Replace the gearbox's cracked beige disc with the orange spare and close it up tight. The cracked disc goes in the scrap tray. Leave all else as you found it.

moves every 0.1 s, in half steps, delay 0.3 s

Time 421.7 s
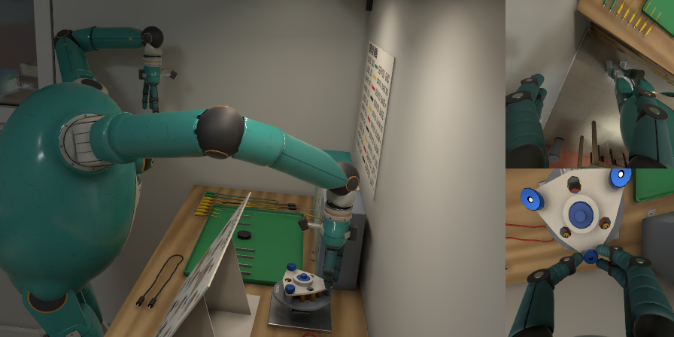C518 R552648517500600500507500600019t500481645i512518646m488517646e489561488 L422598693499600500534500406126t500575645i512426647m488426647e350550709

R503500503500394500500
R500502500500396500500i500501500m500501500
R500500502500396500500
R500500502500394500500
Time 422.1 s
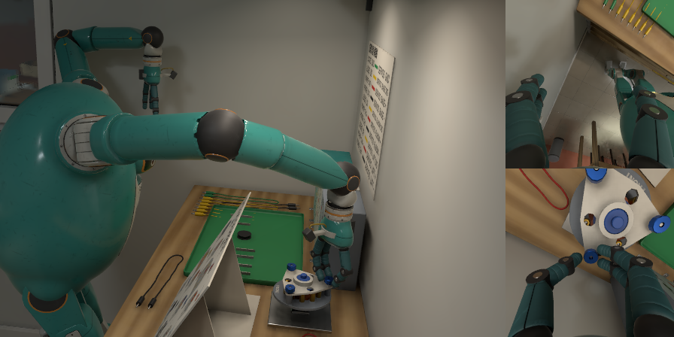C518 R553648518500600500434500575022t500480645i512519646m488519646e489562488 L422598693499600500534500406126t500575645i512426647m488426647e350550709

R500500502500394500500
R500500502500394498500e500500498
R499500502500396498500
R499500502500396500500
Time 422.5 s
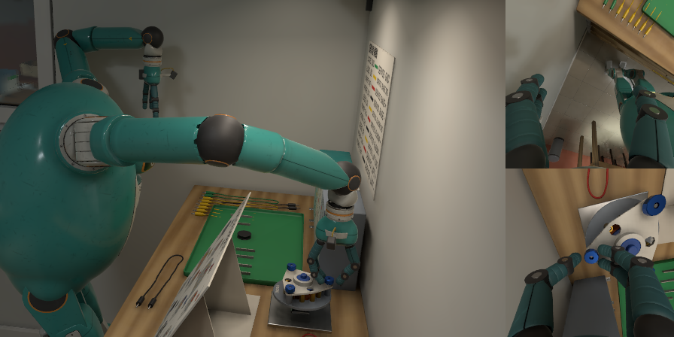C518 R553648518499600500400499506023t500479645i512520647m488520646e489564487 L422598693499600500534500406126t500575645i512426647m488426647e350550709

R498498500500402500500
R498500500500438500500
hold
hold
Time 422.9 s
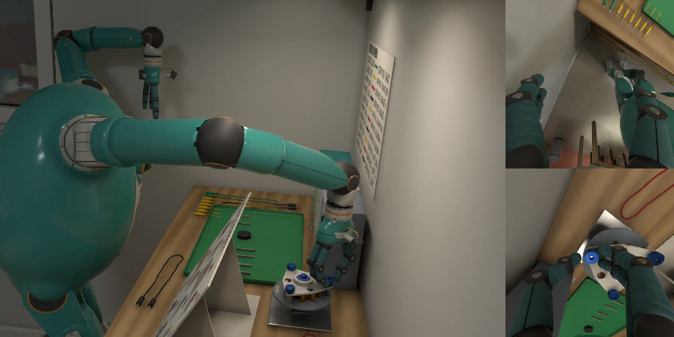C518 R553648518500600500425500434024t500479645i512520647m488520646e489565486 L422597693499600500534500406126t500575645i512426647m488426647e350550709

hold
hold
R500500500500504500500t500507500i500495500m500496500
R500500498500506500500t500509500
R500500498500508500500t500504500i500495500m500496500
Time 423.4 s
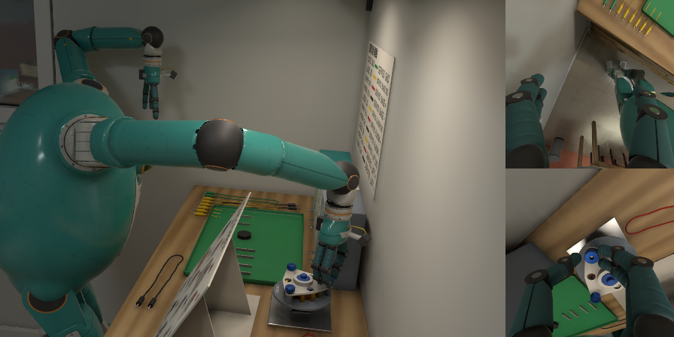C518 R552648519500600500438500421024t500479645i512520647m488520646e489565486 L422598693499600500534500406126t500575645i512426647m488426647e350550709

R500500500500514500500t500501500i500495500m500495500
R502500500500548500500t500499500i500500499
R502500500500584500500m500495500e501492506
R502500500500602500500t500504499i500497499m500498499
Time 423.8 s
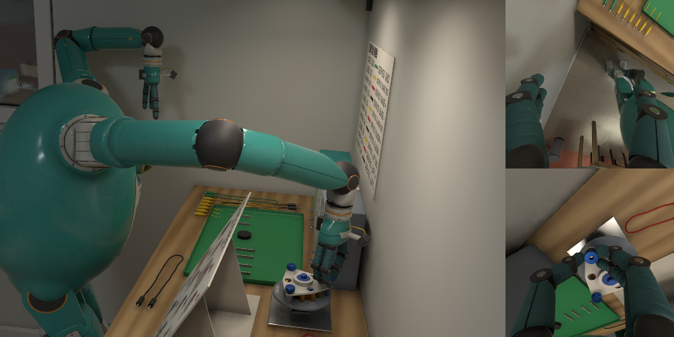C518 R552648518500600500434500425015t500484645i512516647m488516646e489565486 L422598693499600500534500406126t500575645i512426647m488426647e350550709

R502500500500604500500t500508497i500493498m500496498
R501502498500604500500t500511495i500490497m500492496
R501502498500604500500t500510496e501490506
R500500498500604500500
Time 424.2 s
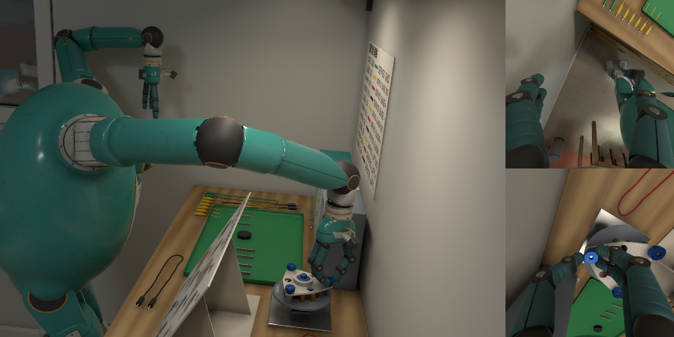C518 R553648518500600500403500477014t500484645i512516646m488515647e489564487 L422598693499600500534500406126t500575645i512426647m488426647e350550709

R500500498500604500500
R500500498500604500500
R500500498500604500500
R498500499500604500500
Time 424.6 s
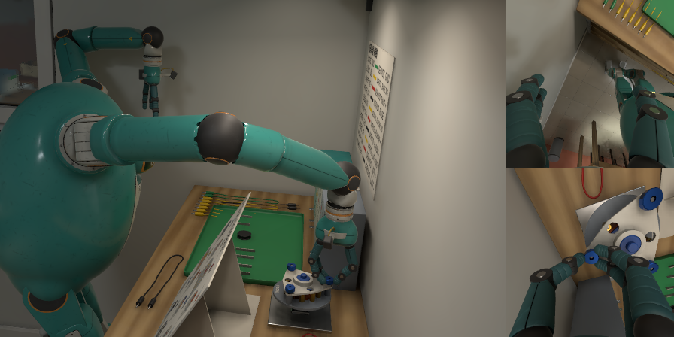C518 R553648518500600500415500552012t500485645i512514646m488514646e489562488 L422598693499600500534500406126t500575645i512426647m488426647e350550709

R498500499500606500500e499488504
R498500499502604500500
R498500500500604500500
R498500500500604502500
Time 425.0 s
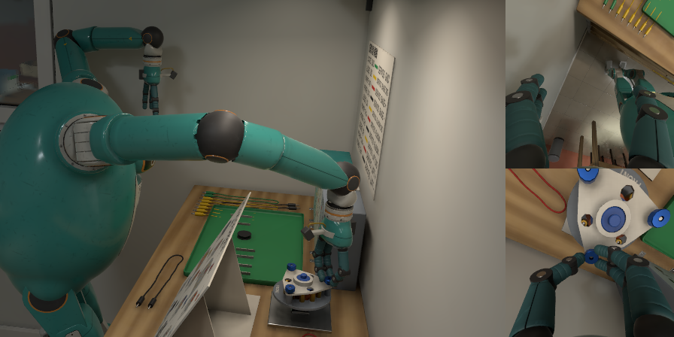C518 R552648517500600500476500597012t500485645i512514646m488514646e489561488 L422598693499600500534500406126t500575645i512426647m488426647e350550709

R498500500500598502500
R498500500500562500500
Rt500508497i500493498m500495498
R500500500t500506498i500494498m500496499
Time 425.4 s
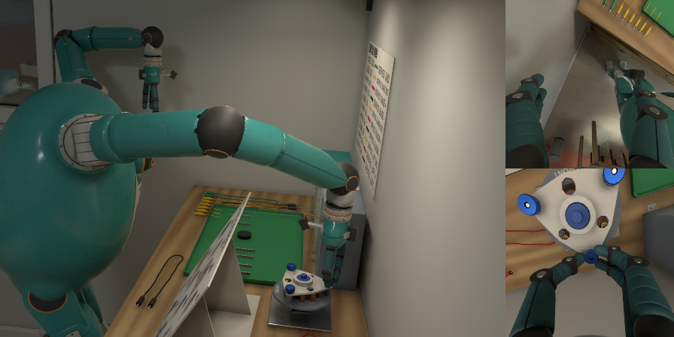C518 R552648517500600500552500586012t500485645i512514646m488514646e489560489 L422598693499600500534500406126t500575645i512426647m488426647e350550709

R500500500500500500500
hold
Rt500505498i500495499m500497499
R500500500500496500500t500502500i500498500m500499500
R500500500500486500500t500499500i500501500m500501500
R502502500500452500500t500498500i500502500m500502500e500500502
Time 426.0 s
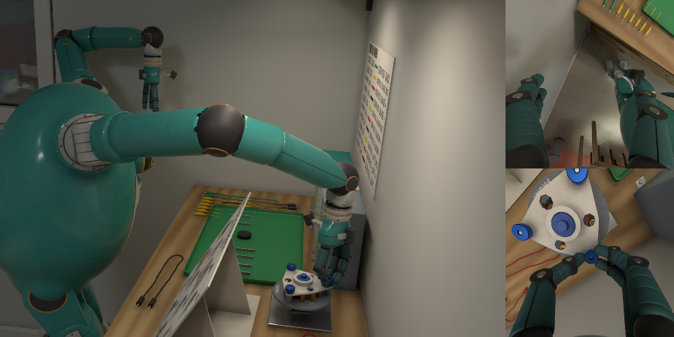C518 R552648517500600500566500575012t500485645i512514646m488515646e489559489 L422598693499600500534500406126t500575645i512426647m488426647e350550709

R502502500500416500500t500497500i500503500m500504500
R502500500500398500500t500497500i500503500
R502500500500396500500
R502500501500396500500t500498500
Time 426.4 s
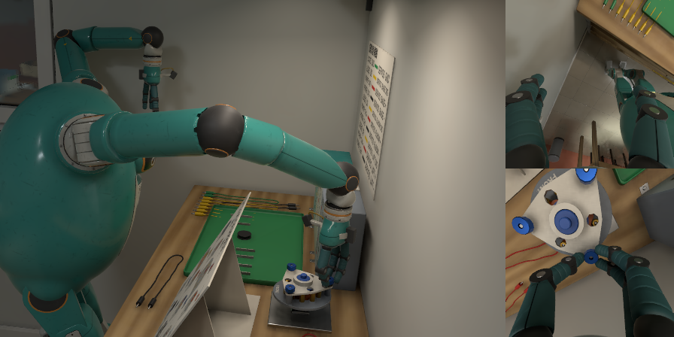C518 R552648517500600500545500589016t500483645i512517647m488516647e489560489 L422598693499600500534500406126t500575645i512426647m488426647e350550709

R502500501500394500500i500501500m500501500
R502500501500394498500i500501500m500501500e500502498
R502500500500396498500t500499500
R500498502500396500500
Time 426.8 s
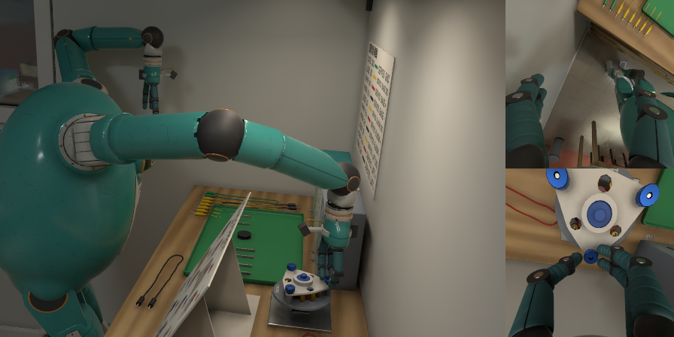C518 R552648517499600500468500595022t500480645i512519647m488519647e489562488 L422598693499600500534500406126t500575645i512426647m488426647e350550709

R500500502500394500500
R500500502500394500500
R499500502500394500500
R500500502500394500500e500502500
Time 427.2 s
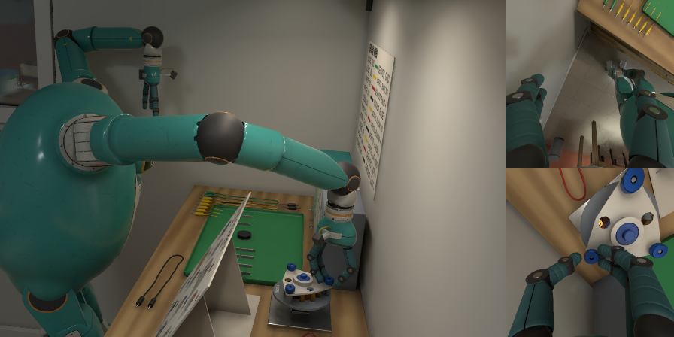C518 R553648518500600500410500544023t500479645i512520647m488520647e489563487 L422598693499600500534500406126t500575645i512426647m488426647e350550709

R499500502500396500500
R499500502500396500500
R498502500500402500500
R500500500500438500500
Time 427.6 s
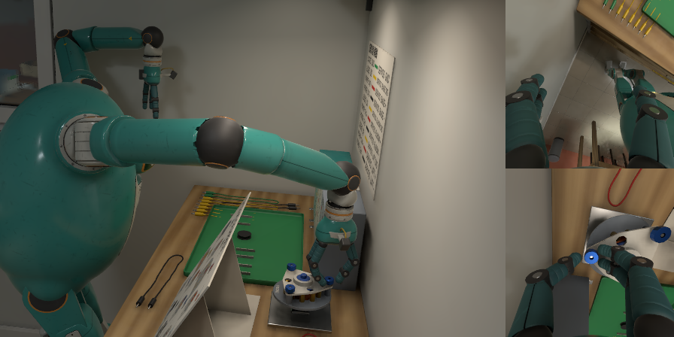C518 R553648518500600500406500467023t500479645i512520647m488520647e489564487 L422597693499600500534500406126t500575645i512426647m488426647e350550709

R500500500500478500500
hold
hold
R500500500500504500500t500504500i500496500m500495500
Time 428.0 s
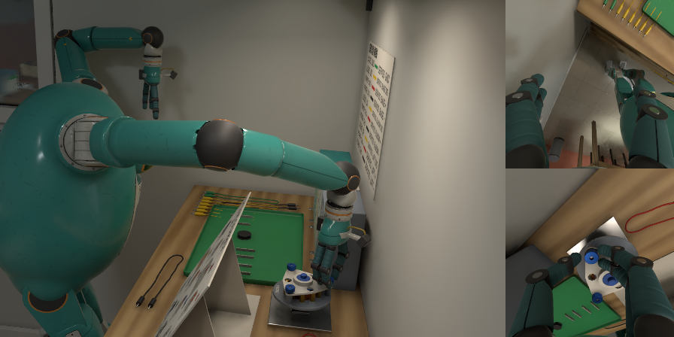C518 R553648518500600500438500421023t500479645i512520647m488520647e489566486 L422598693499600500534500406126t500575645i512426647m488426647e350550709

R500500500500508500500t500505500i500495500
R500500500500508500500t500505500i500495500m500495500
R500500500500514500500t500505500i500495500m500494500
R502500500500548500500t500505500i500499500m500499500
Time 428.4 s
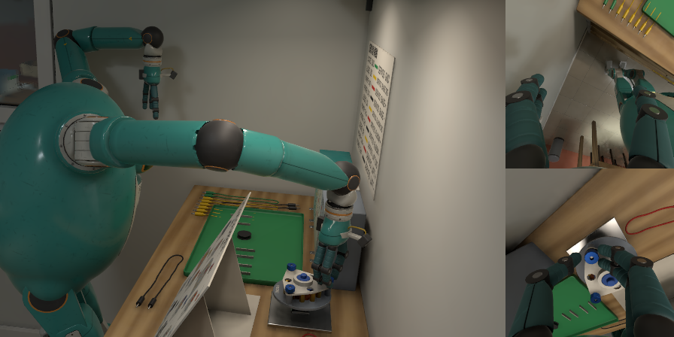C518 R553648518500600500437500422020t500481645i512518647m488518647e489566486 L422598693499600500534500406126t500575645i512426647m488426647e350550709

R502500500500584500500t500503499i500497499m500497499e499488504
R502500500500602500500t500506497i500494497m500494497
R501500498500604500500t500510495i500491496m500490496
R501500498500604500500
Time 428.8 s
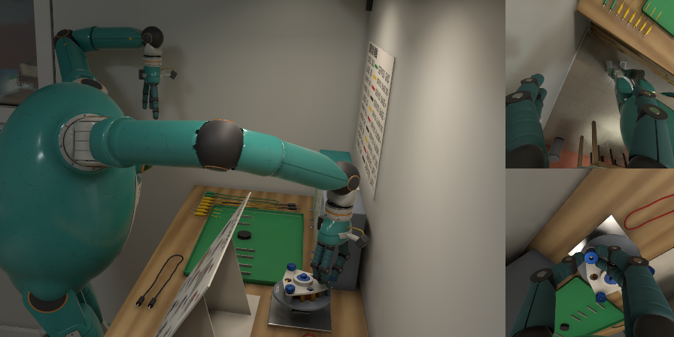C518 R553648518500600500419500441014t500485646i512516647m488516648e489565487 L422598693499600500534500406126t500575645i512426647m488426647e350550709

R501500498500604500500t500510496i500491497
R500500498500604500500
R500498498500604500500e499488504
R500498498500604500500
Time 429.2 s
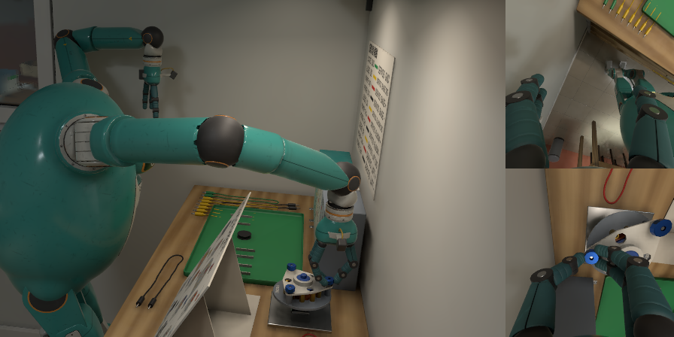C518 R553648518500600500401500515012t500485645i512515646m488514646e489564487 L422598693499600500534500406126t500575645i512426647m488426647e350550709

R500500498500606500500
R498500499500604500500
R498498499500604502500
R498500500500606502500e502488508
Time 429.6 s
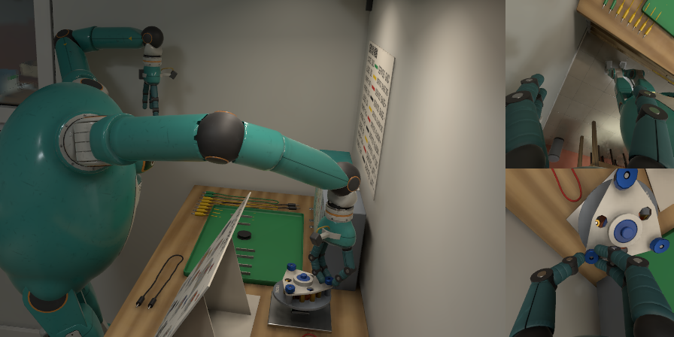C518 R553648517500600500441500581012t500485645i512515646m488514646e489562488 L422598693499600500534500406126t500575645i512426647m488426647e350550709

R498500500500606500500
R498498500500604500500
R498500500500596500500
R498500500500560500500
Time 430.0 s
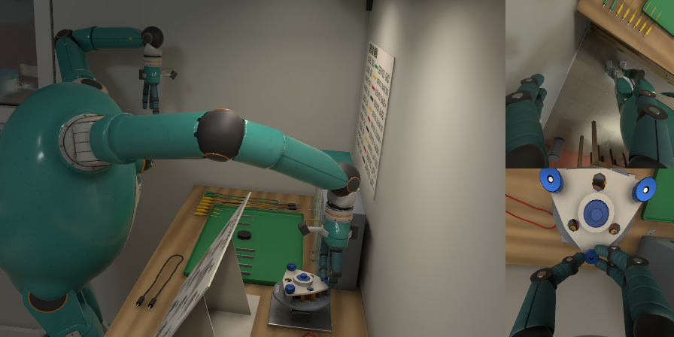C518 R552648517500600500516500599012t500485645i512514646m488514646e489560489 L422598693499600500534500406126t500575645i512426647m488426647e350550709

R500498500500522500500
hold
hold
R500500500500496500500t500505498i500496499m500496499
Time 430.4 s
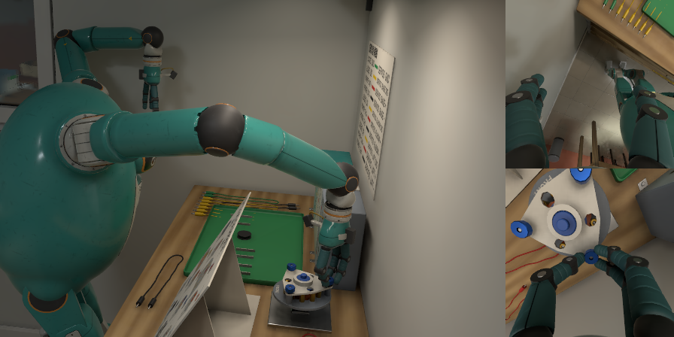C518 R552648517500600500566500575012t500485645i512514646m488514646e489559489 L422598693499600500534500406126t500575645i512426647m488426647e350550709

R500500500500486500500t500501500i500499500m500499500
R500500500500452500500t500498500i500502500m500502500
R502500500500416500500t500497500i500503500m500503500
R502500500500398500500t500496500i500504500m500504500
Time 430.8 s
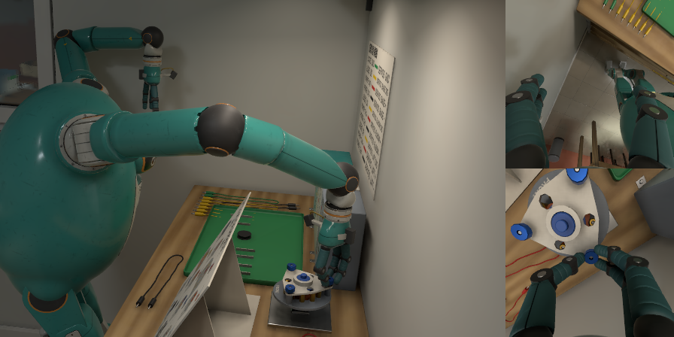C518 R552648517500600500564500577012t500485645i512515647m488514647e489559489 L422598693499600500534500406126t500575645i512426647m488426647e350550709

R502500500500394500500m500504500e500502500
R502500501500394500500
R503500503500394500500t500499500
R502500501500396500500t500499500m500501500
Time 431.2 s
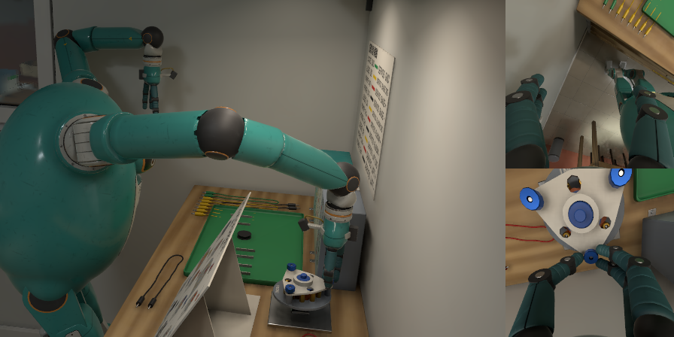C518 R552648517500600500508500600019t500481646i512518647m488517647e489561488 L422598693499600500534500406126t500575645i512426647m488426647e350550709

R502500500500396498500
R500500500500394498500
R500500502500394500500
R501500504500394500500
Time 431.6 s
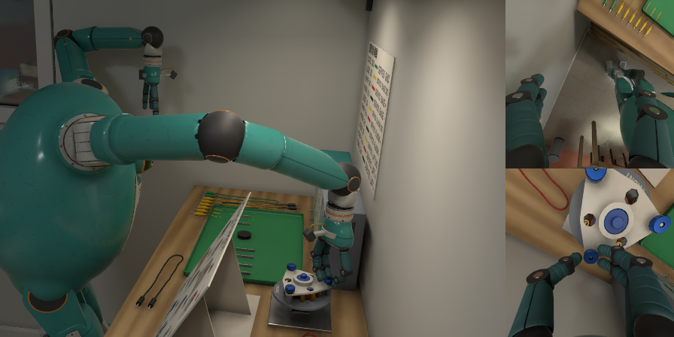C518 R553648518500600500434500575023t500480646i512519647m488519647e489563488 L422598693499600500534500406126t500575645i512426647m488426647e350550709

R500500502500396500500e500500500
R498500500500396500500
R499498502500394500500
R499498502500394500500
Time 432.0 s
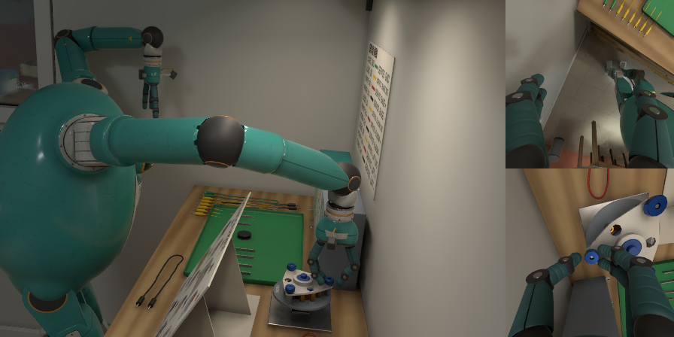C518 R553648518500600500400500506023t500479646i512519647m488520647e489564487 L422598693499600500534500406126t500575645i512426647m488426647e350550709

R498500500500402500500
R498502500502440500500
R500500500502480500500
R500500500500496500500
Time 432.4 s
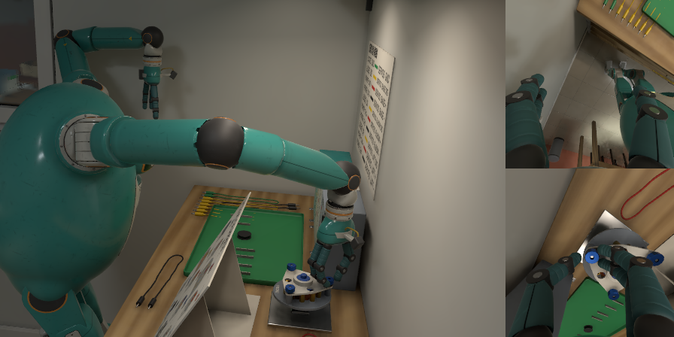C518 R553648518500600500425500433023t500479646i512519647m488520647e489566486 L422597693499600500534500406126t500575645i512426647m488426647e350550709

hold
Rt500505500i500495500m500496500
R500500500500504500500i500494500m500495500
R500500500500508500500t500506500m500495500
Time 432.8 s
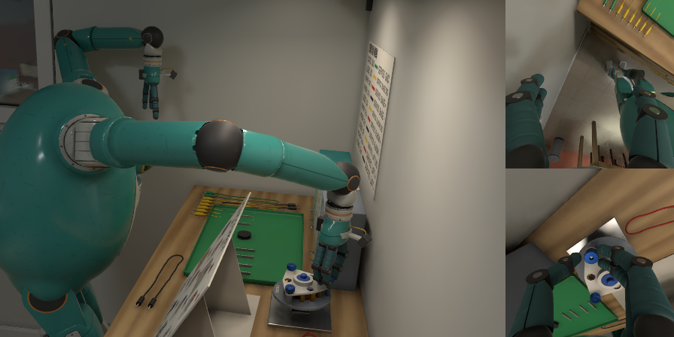C518 R553648518500600500439500421023t500479646i512519647m488520647e489566486 L422598693499600500534500406126t500575645i512426647m488426647e350550709

R500500500500508500500t500506500i500494500m500495500
R502500501500514500500t500501499i500498499m500499499
R502500500500548500500t500505498i500495498m500496499e501492506
R502500500500584500500t500509496i500492496m500493497
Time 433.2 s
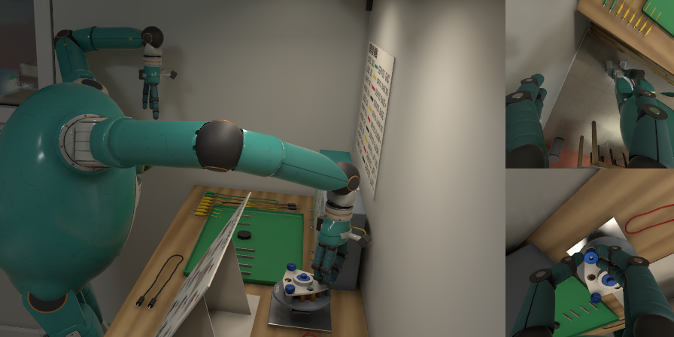C518 R552648518500600500436500423015t500484646i512516647m488516647e489566486 L422598693499600500534500406126t500575645i512426647m488426647e350550709

R502500500500602500500t500511495i500490496m500491496
R502500500500604500500
R501500498500604500500t500511496
R501498498500604500500m500492498
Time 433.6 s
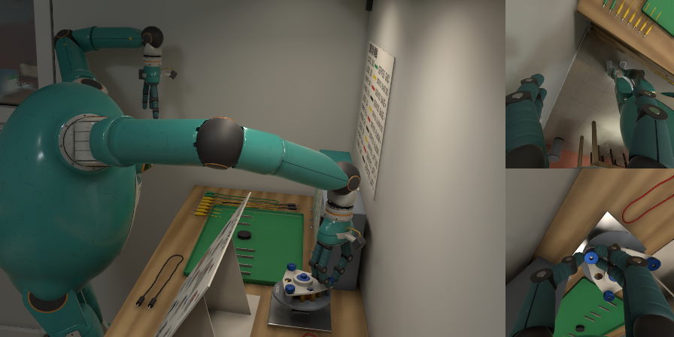C518 R553648518500600500409500458013t500485645i512515647m488515647e489565487 L422598693499600500534500406126t500575645i512426647m488426647e350550709

R500498498500604500500e501488506
R500500498500606500500
R500500500500606500500
R500500498500604500500
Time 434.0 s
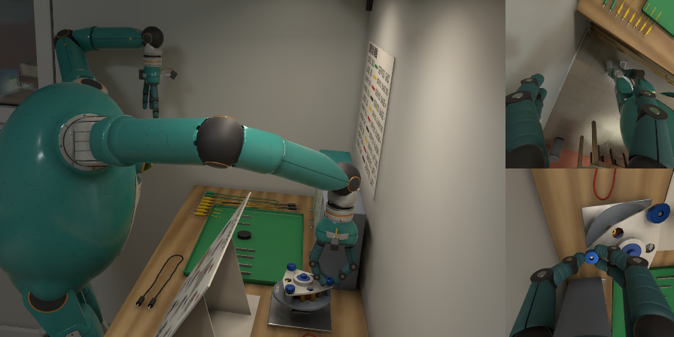C518 R553648518500600500406500534012t500486645i512515647m488514646e489563487 L422598693499600500534500406126t500575645i512426647m488426647e350550709

R500500498500604500500
R498500500500604502500
R498500500500604502500e502488508
R498500500500604500500
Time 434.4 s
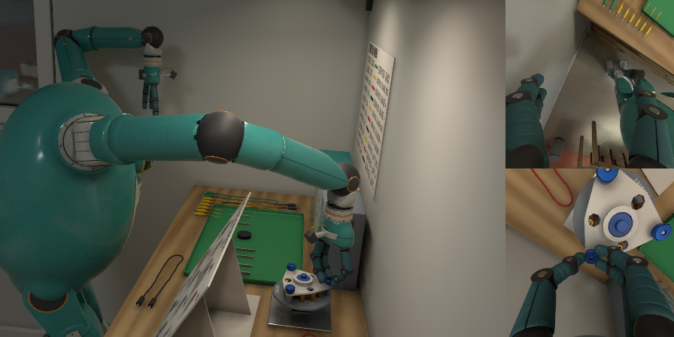C518 R553648517500600500458500591012t500485645i512515647m488514647e489562488 L422598693499600500534500406126t500575645i512426647m488426647e350550709

R498500500500604500500t500507497i500492498m500495498
R498500500500598500500
R500500500500562500500i500493498
Rt500508497
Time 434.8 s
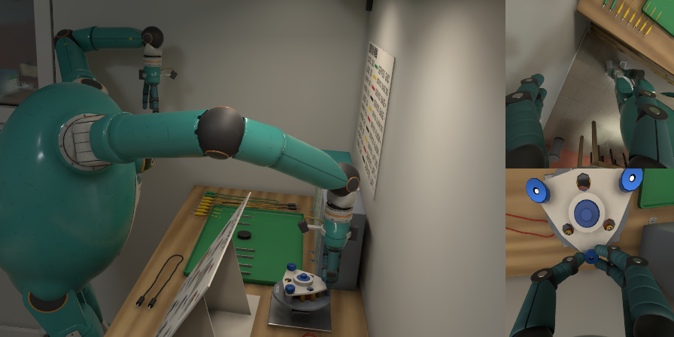C518 R552648517500600500534500594012t500485646i512514647m488514647e489560489 L422598693499600500534500406126t500575645i512426647m488426647e350550709

R500500500
R500500500500500500500
Rt500506498i500495498m500497499
R500500500500498500500t500502499i500498499m500499499
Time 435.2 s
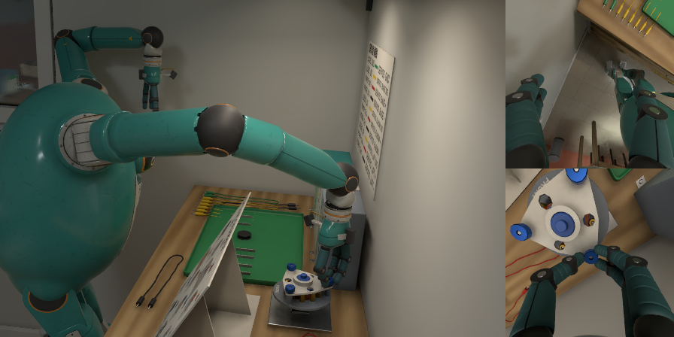C518 R552648517500600500566500575012t500485646i512514647m488514646e489559489 L422598693499600500534500406126t500575645i512426647m488426647e350550709

R500500500500486500500t500499500i500501500m500501500
R502500500500450500500t500498500i500502500m500502500
R502500500500416500500t500497500i500503500m500503500
R502500500500400500500t500496500i500504500m500505500
R502500500500396500500t500496500i500504500m500504500e502504500
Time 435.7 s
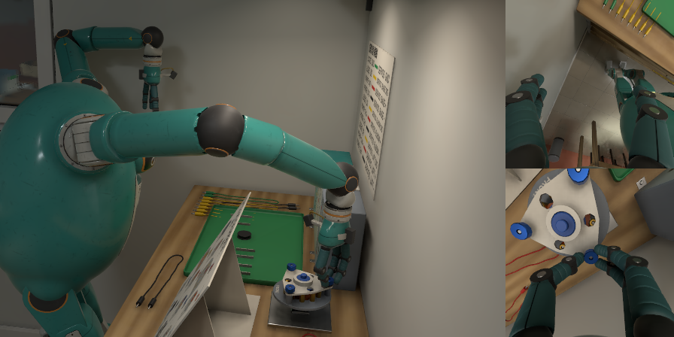C518 R552648517500600500559500581015t500483646i512515647m488515646e489560488 L422598693499600500534500406126t500575645i512426647m488426647e350550709

R502500500500394500500t500498500
R502500501500394500500i500501499
R502498501500394498500
R500500502500394498500
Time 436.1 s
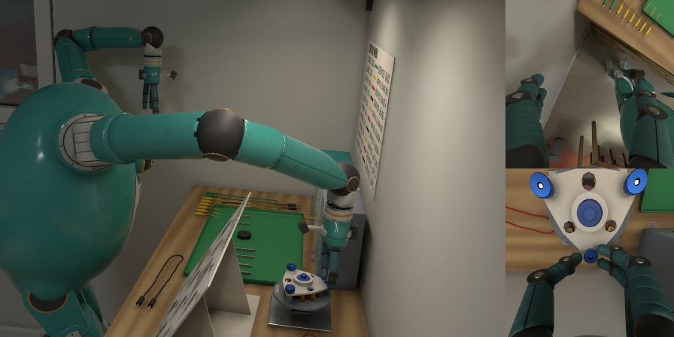C518 R553648517500600500488500599023t500479646i512519647m488519647e489561488 L422598693499600500534500406126t500575645i512426647m488426647e350550709

R500500502500394500500
R500502502500396500500e503502503
R500500502500396500500
R500498502500394498500
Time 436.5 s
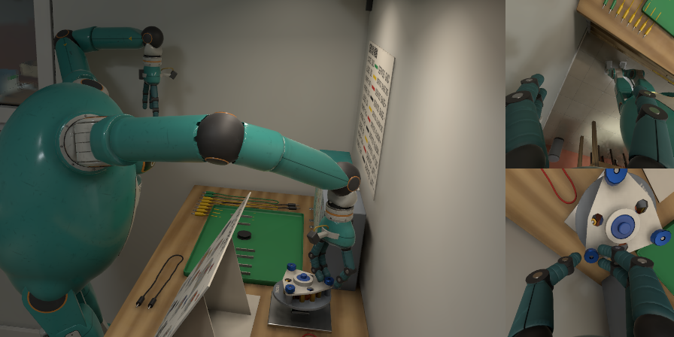C518 R553648518500600500420500561024t500479646i512520646m488520647e489564487 L422597693499600500534500406126t500575645i512426647m488426647e350550709

R499502502500394500500
R500500502500396500500
R500500502500396500500
R498500500500402500500
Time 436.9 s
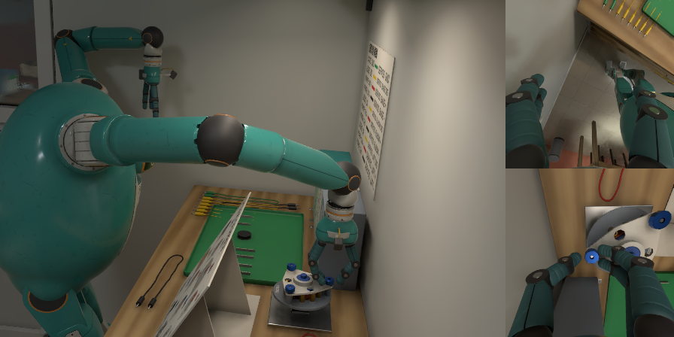C518 R553648518500600500401500486024t500479646i512520646m488520647e489564487 L422598693499600500534500406126t500575645i512426647m488426647e350550709

R498500500500438500500
hold
hold
R500500500
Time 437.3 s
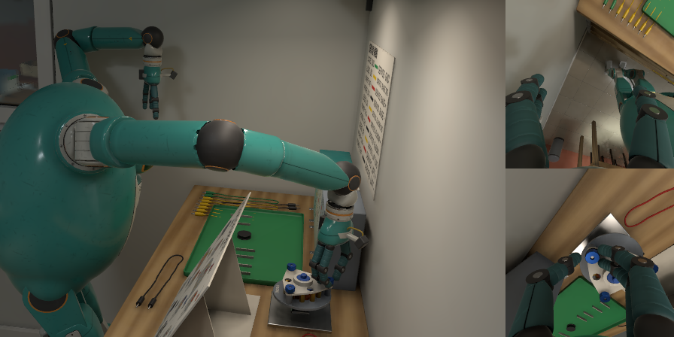C518 R553648518500600500435500424024t500479646i512520646m488520647e489566486 L422598693499600500534500406126t500575645i512426647m488426647e350550709

Rt500505500i500496500m500496500
R500500500500504500500t500506500m500495500
R500500500500506500500t500506500i500496500
R500500500500508500500t500506500i500496500m500495500
R500500500500514500500t500501500i500500501m500499500e501492504
